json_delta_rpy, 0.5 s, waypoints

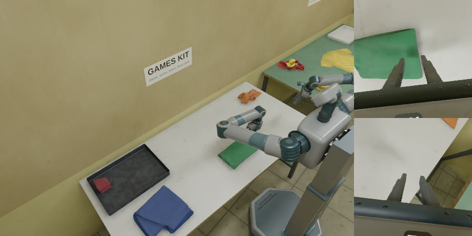R 448 -482 170, 35 1 -94, 48 -86 17, 38. L 464 32 64, -1 22 -98, 1 -98 -22, 46. Base. Camera -313 1221 1625, 59 -40 -70, -61 -79 -6

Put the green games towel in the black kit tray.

{"right": {"position": {"x": 0.2, "y": -0.3, "z": -0.2}}, "left": {"position": {"x": -1.8, "y": 2.0, "z": -41.1}, "rotation": {"roll": 0.0, "pitch": -0.3, "yaw": -0.5}}}
